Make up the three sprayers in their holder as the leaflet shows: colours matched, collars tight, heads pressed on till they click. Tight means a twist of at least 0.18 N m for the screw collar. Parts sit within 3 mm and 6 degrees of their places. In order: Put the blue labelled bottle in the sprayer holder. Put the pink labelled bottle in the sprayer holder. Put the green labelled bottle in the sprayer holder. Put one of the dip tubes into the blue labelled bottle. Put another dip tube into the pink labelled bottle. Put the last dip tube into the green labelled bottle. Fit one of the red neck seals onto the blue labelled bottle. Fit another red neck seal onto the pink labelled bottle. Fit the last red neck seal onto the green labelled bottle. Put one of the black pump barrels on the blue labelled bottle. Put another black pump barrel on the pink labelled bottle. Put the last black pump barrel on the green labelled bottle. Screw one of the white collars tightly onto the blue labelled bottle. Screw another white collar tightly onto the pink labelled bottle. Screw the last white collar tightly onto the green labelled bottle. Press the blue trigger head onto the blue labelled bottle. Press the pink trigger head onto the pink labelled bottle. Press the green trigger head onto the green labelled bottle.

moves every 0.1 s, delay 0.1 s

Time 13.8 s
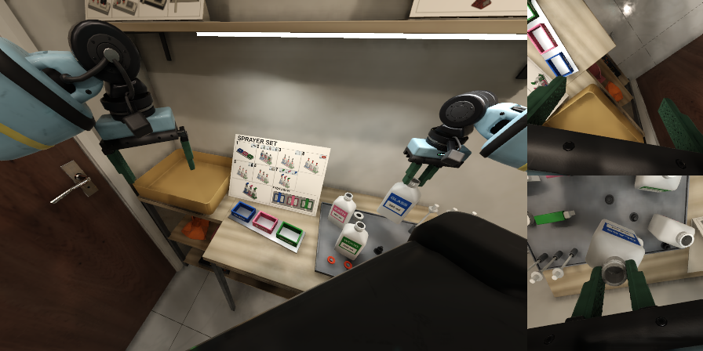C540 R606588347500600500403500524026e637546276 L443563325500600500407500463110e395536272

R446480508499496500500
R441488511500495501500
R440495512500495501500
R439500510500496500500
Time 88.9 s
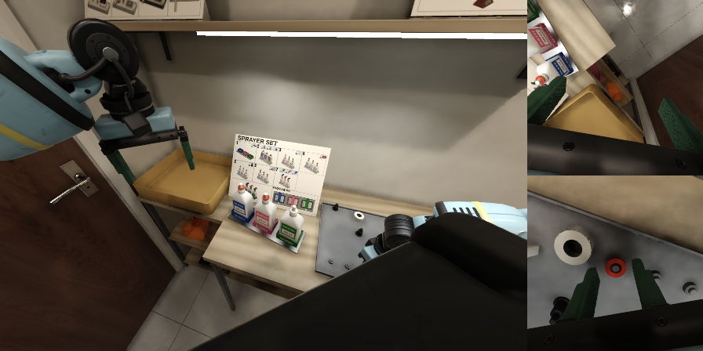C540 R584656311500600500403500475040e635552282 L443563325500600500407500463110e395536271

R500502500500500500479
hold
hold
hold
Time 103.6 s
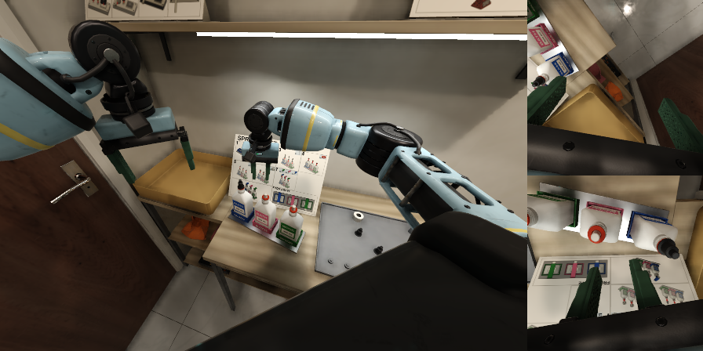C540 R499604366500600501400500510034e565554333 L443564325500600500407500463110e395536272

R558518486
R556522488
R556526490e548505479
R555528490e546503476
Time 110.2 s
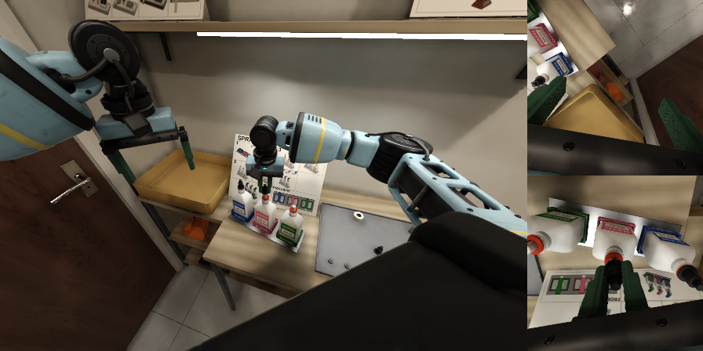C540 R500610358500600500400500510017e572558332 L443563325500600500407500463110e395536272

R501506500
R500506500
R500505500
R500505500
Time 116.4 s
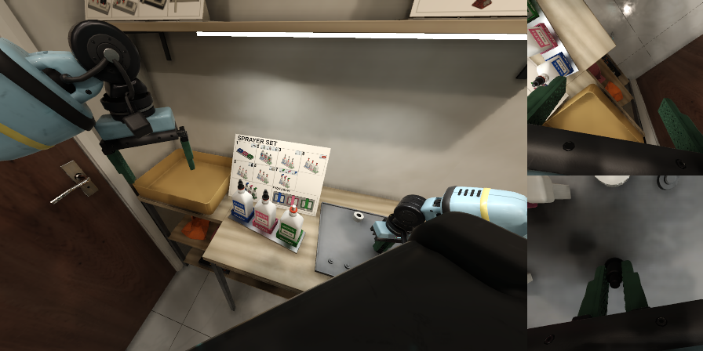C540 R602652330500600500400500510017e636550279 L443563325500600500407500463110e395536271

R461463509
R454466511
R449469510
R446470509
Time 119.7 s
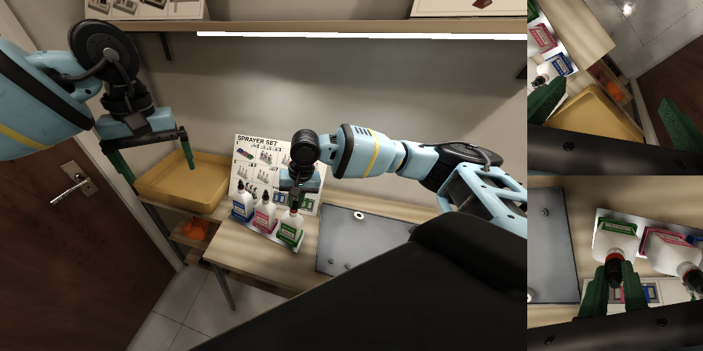C540 R524613344500600500400500510017e598558323 L443563325500600500407500463110e395536271

R500505500
R500506500
hold
R500501500
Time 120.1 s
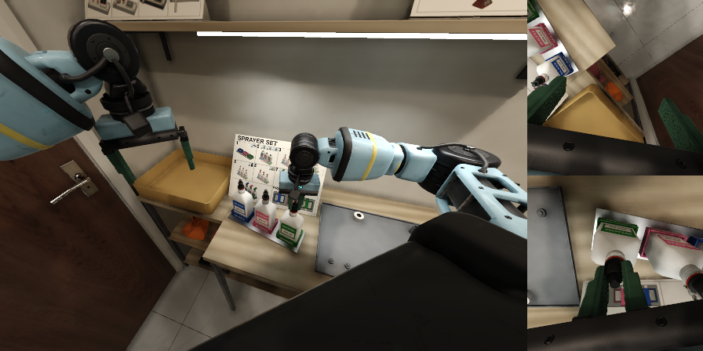C540 R524616344500600500400500510017e598559323 L443563325500600500407500463110e395536271

hold
hold
R500500500500500500514
hold
hold
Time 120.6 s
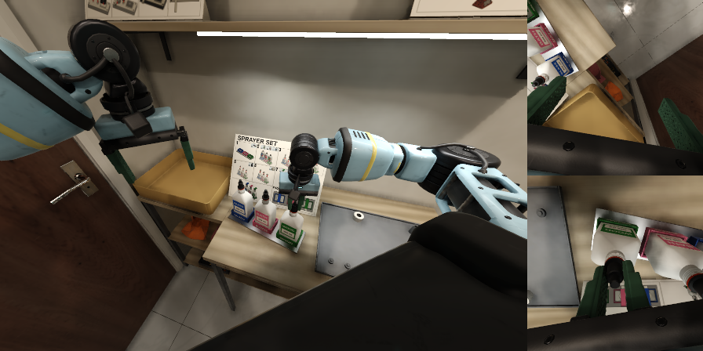C540 R523616344500600500400500510031e598559323 L443563325500600500407500463110e395536271

hold
R500498500
R499489501
R501479502500499500522
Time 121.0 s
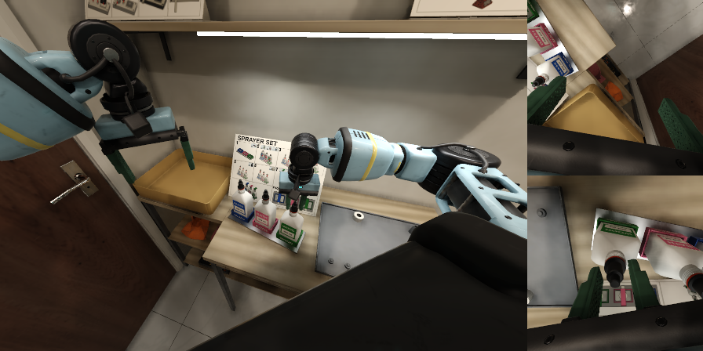C540 R523615344500600500400500510031e598559323 L443563325500600500407500463110e395536271

R508474503500495500500
R520476505500489500500
R536488510500477500500
R549502513500467500500
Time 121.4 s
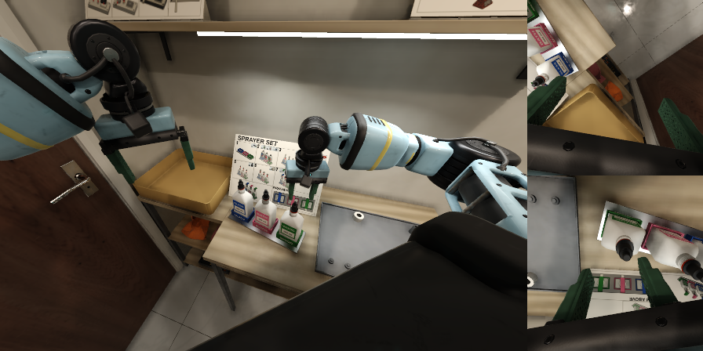C540 R532605347500600500400500490053e604555319 L443563325500600500407500463110e396536271

R553514515500463500500e533497475
R552521516500461500500
R549527515500460500500
R548532513500459499500
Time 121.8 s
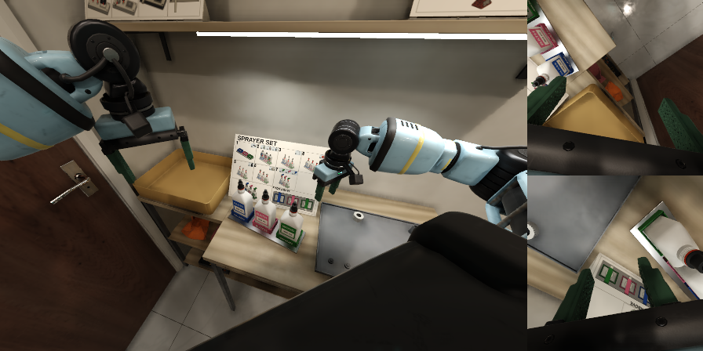C540 R552611353499600500418499443053e615554311 L443563325500600500407500463110e395536271

R547536512500458499500
R546538512500458500500
R544539511501459500500
R544538511501459500500
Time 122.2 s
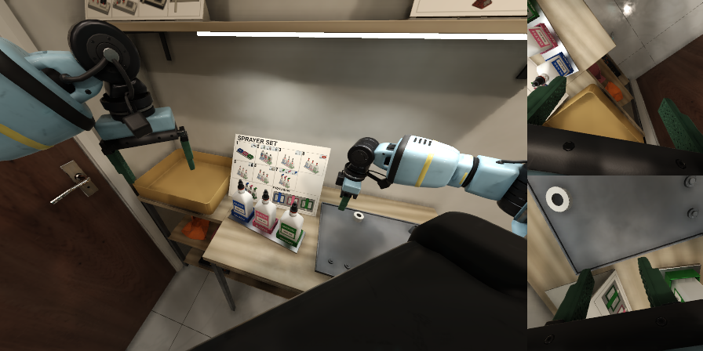C540 R573628358500600499467499406053e622557303 L443563325500600500407500463110e395536271

R544536510500461500500
R545533511500464500500
R541528510501471500500
R531520508501482500500
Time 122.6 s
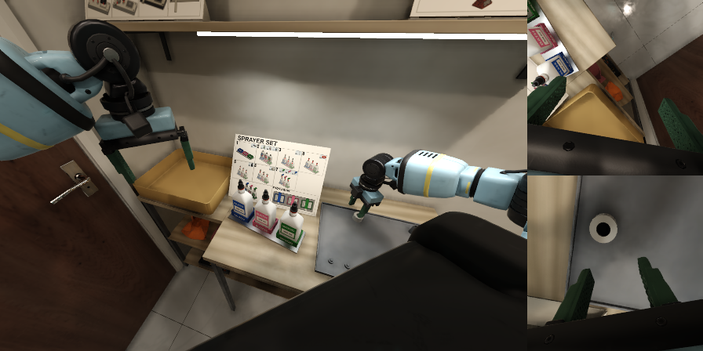C540 R592643363500600499522499402053e624559300 L443563325500600500407500463110e395536271

R518511505501492500500
R507504503
hold
R499500500
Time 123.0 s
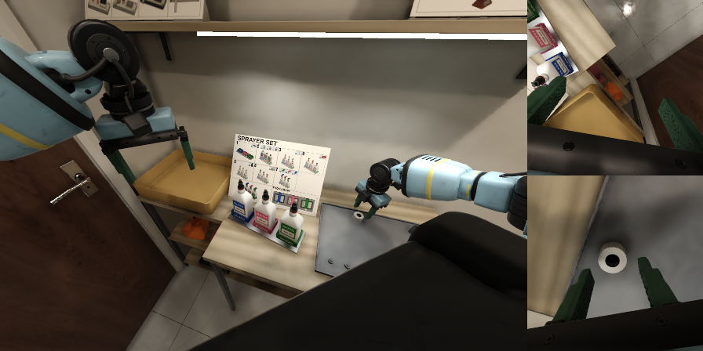C540 R599647365500600500533500406053e624560299 L443563325500600500407500463110e395536271

hold
hold
R500507501
R501515502e494503508
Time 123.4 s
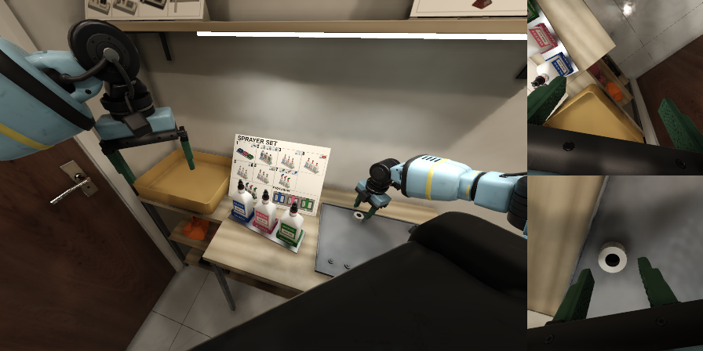C540 R599648365500600500533500406053e624561300 L443563325500600500407500463110e395536272

R500520501
R499520501500500500500
R500518500
R500512501
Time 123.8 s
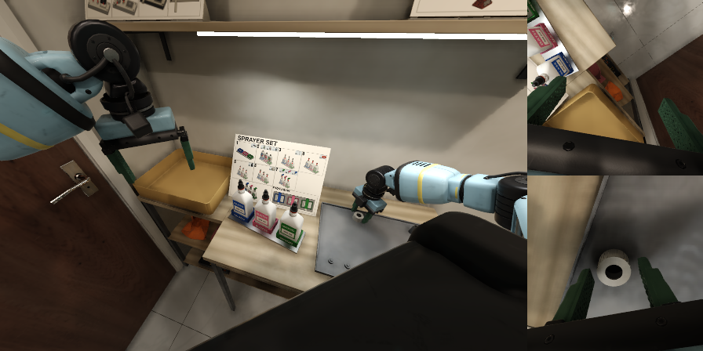C540 R599656365500600500533500406053e622563302 L443563325500600500407500463110e395536271

hold
R500501500
R500500500500500500460
R500500500500500500460
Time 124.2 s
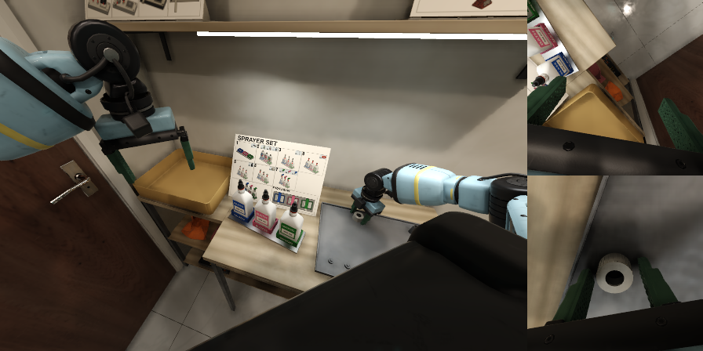C540 R599658366500600500533500406053e621564303 L443563325500600500407500463110e395536271

R500500500500500500460
R500500500500500500490
R500500500500500500490
R500500500500500500490
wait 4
R498488501500499500500
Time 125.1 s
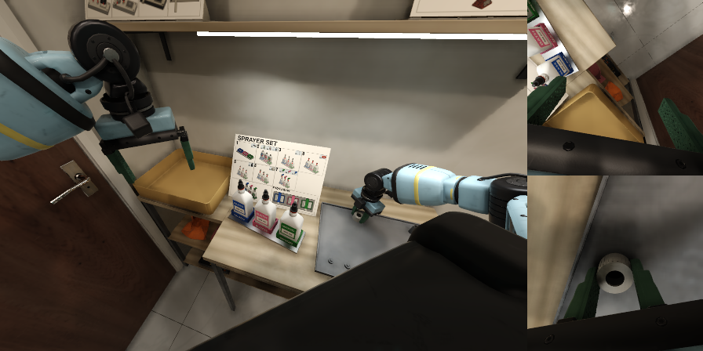C540 R599658366500600500533500406037e621564303 L443563325500600500407500463110e395536271

R494476501500496500500
R480466502500489500500
R464464502500481500500
R451464503500474500500
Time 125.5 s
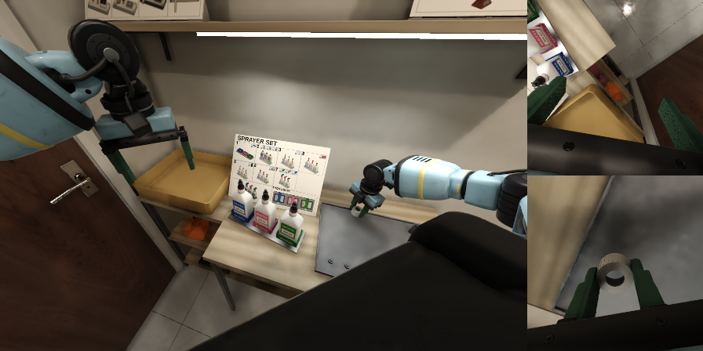C540 R593647366500600500544500410037e622561302 L443563325500600500407500463110e395536272

R443467502499470500500
R440470503499469500500
R441472504500469500500e477496524
R441475503500469500500
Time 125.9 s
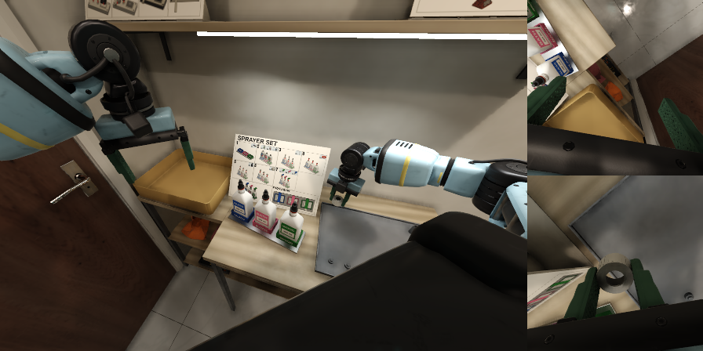C540 R565631368500600500583500444037e614559311 L443563325500600500407500463110e395536271

R440476503500469500500
R440477503500469500500
R440477503500468500500
R439477504500469501500
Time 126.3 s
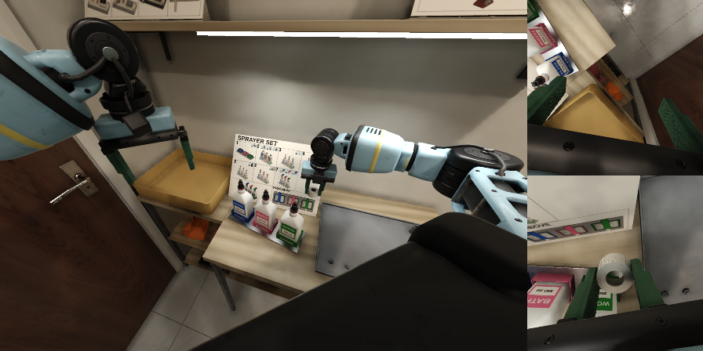C540 R542622369500600500598500483037e604559319 L443563325500600500407500463110e396536271

R437478504500469501500e453492522
R436480503500469500500e449490520
R438482503501469500500e447492516
R439484502500469500500e445494513
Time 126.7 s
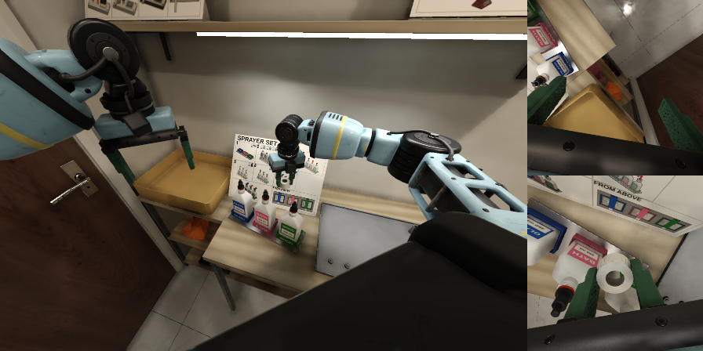C540 R511612371500600500593500536037e577555331 L443564325500600500407500463110e396537272

R439481503500470501500e443491509
R441484503500473500500
R446484503501478500500
R458488502501486500500
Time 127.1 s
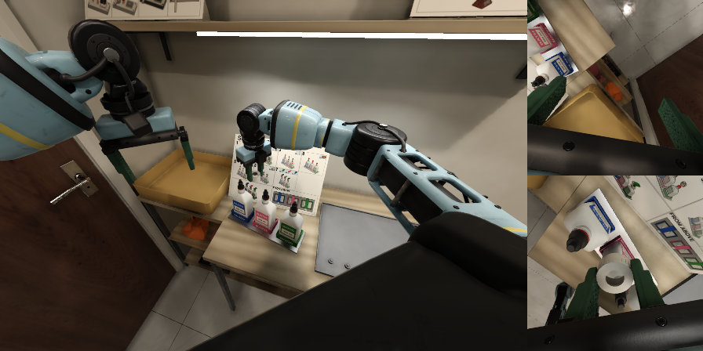C540 R485605372500600499571500570037e551552333 L443563325500600500407500463110e396536271

R472491501501494501500
R487495500
hold
R500500501500500500500
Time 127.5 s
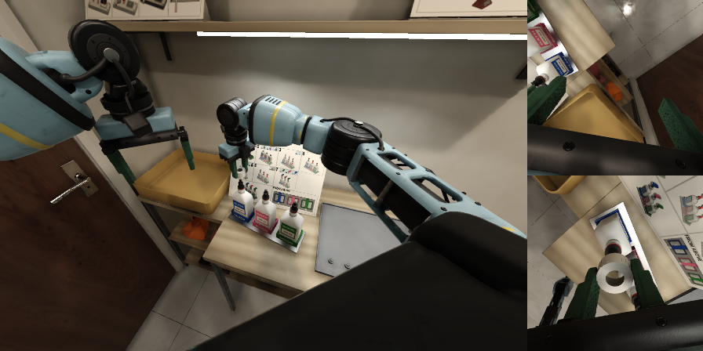C540 R477602372500600500567500574037e543551332 L443563325500600500407500463110e396536272

hold
hold
R500509499
R500518499500499500500
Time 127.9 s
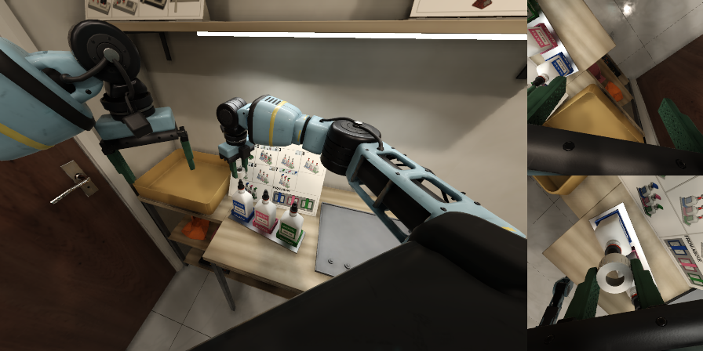C540 R477602372500600500567500574037e543551332 L443563325500600500407500463110e396536272

R501525499500497500500
R501525499500495500500
R501521499500496500500
R500514500500498500500
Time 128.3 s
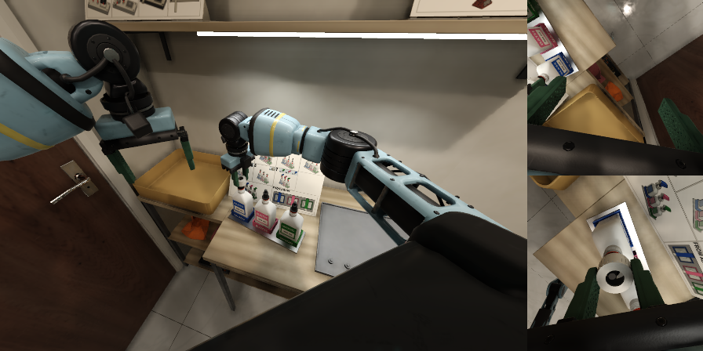C540 R478613372500600500563500578037e543556332 L443563325500600500407500463110e395536271

R499509500e499501500
R499508499e499500500
R499509499
R499512500
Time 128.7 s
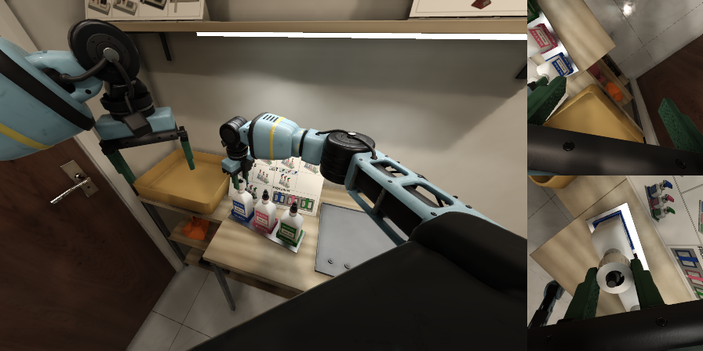C540 R477615372500600500563500578037e543557332 L443563325500600500407500463110e395537272

R499514501
R499516501
R500512501
R500500501
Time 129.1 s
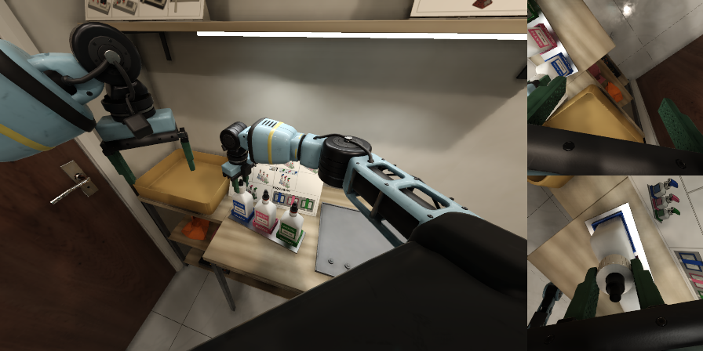C540 R477620371500600500563500578037e542559331 L443564325500600500407500463110e396537271

hold
hold
hold
R500500500500518500500
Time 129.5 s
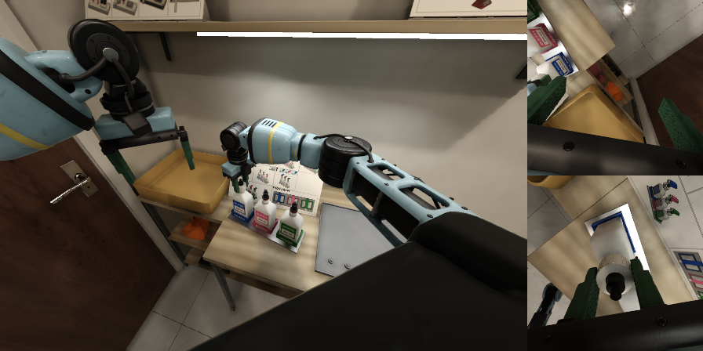C540 R477620372500600500563500578037e542559331 L443563325500600500407500463110e395536272

R500500499500536500500
R500500499500546500500
R500499500500551500500e500499500
R500499500500553500500
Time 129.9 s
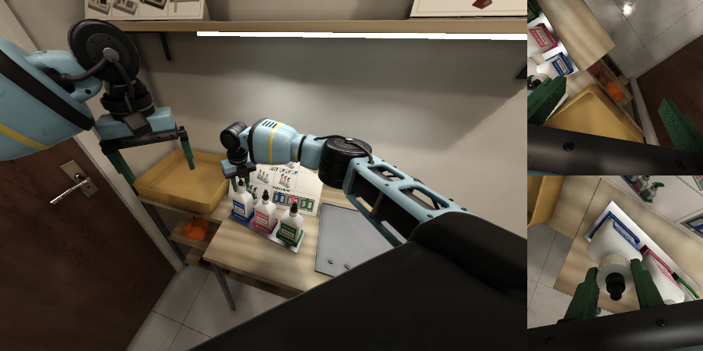C540 R477620371500600500597500524037e543560331 L443563325500600500407500463110e395536271

R500499500500554500500
R500501500500554499500
R500500501500554499500e498499500
R499500501500554500500
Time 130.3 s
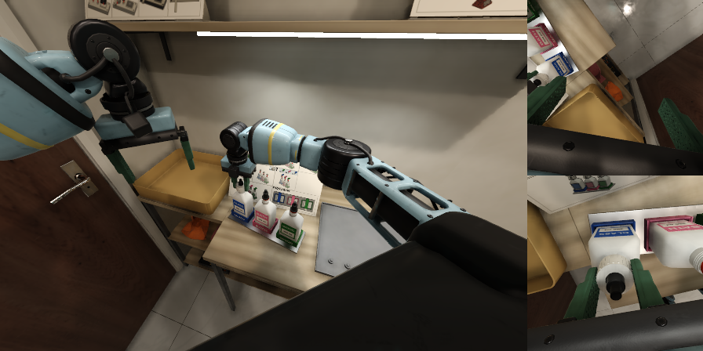C540 R477620371500600500589500454037e542560331 L443563325500600500407500463110e395536271

R499500501501554500500
R500500500501553499500
R500500501500553500500e499499499
R501500501500553500500
